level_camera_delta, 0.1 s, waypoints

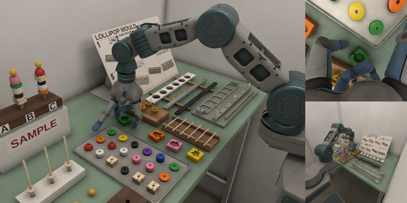R -69 560 791, 0 100 0, -67 0 74, 75, tips 0 -39 158, 129 0 133, 0 56 160, 23 0 98. Base. Camera 1434, 2 52 85, 100 -4 0

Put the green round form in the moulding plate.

R498501504500500500498t500500500i500500500m500497499r500500501
